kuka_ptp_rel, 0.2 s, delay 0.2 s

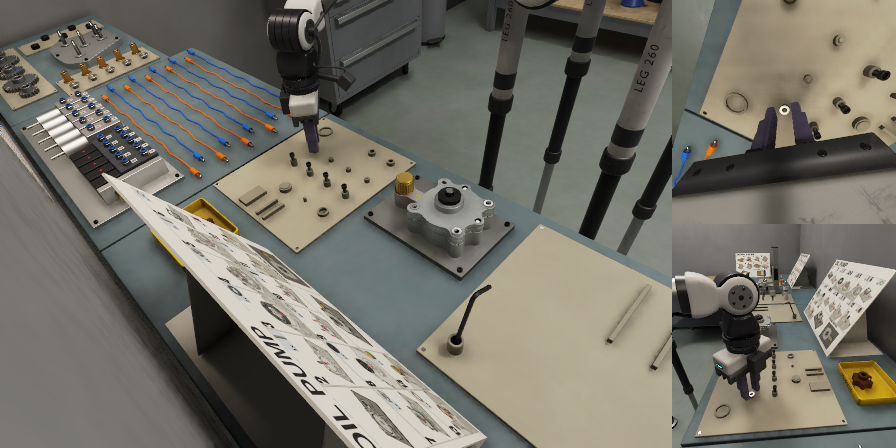R joints 81 92 -95 117 -91 85 -114, 639 -167 24, 0 0 -100, 50 87 0, 21. Torso joints 578. Base. Camera 923 521 527, -28 -65 -71, -85 51 -13

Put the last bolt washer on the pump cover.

PTP_REL {A1 -0.02, A2 -0.09, A3 -0.16, A4 -0.02, A5 -0.15, A6 -0.10, A7 0.01}
